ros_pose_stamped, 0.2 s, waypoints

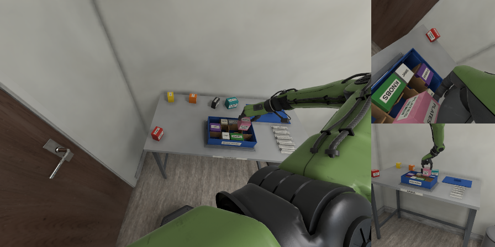R 407 -539 155, 22 -15 -96, 54 84 -1, 31, tips 16 15 125, 15 77 125, 6 45 66, -10 41 59. Base. Head -25 52. Camera 119 -32 732, 56 -26 -79, -42 -91 0
pose: {position: {x: 0.4073, y: -0.5392, z: 0.1553}, orientation: {x: 0.279, y: 0.951, z: -0.041, w: 0.129}}
gripper: {position: 0.0310}
thumb: {thumb_x: 0.0158, thumb_y: 0.0150, thumb_z: 0.1246}
index: {index_x: 0.0153, index_y: 0.0774, index_z: 0.1254}
middle: {middle_x: 0.0064, middle_y: 0.0446, middle_z: 0.0662}
ring: {ring_x: -0.0104, ring_y: 0.0414, ring_z: 0.0589}
base: {forward: 0.0000, left: 0.0000, turn_left: 0.000}
head: {pan: -0.438, tilt: 0.909}

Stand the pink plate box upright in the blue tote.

pose: {position: {x: 0.3841, y: -0.5694, z: 0.1537}, orientation: {x: 0.263, y: 0.955, z: -0.041, w: 0.130}}
gripper: {position: 0.0162}
thumb: {thumb_x: 0.0157, thumb_y: 0.0207, thumb_z: 0.1234}
index: {index_x: 0.0158, index_y: 0.0726, index_z: 0.1256}
middle: {middle_x: 0.0065, middle_y: 0.0446, middle_z: 0.0661}
ring: {ring_x: -0.0104, ring_y: 0.0414, ring_z: 0.0588}
head: {pan: -0.430, tilt: 0.910}
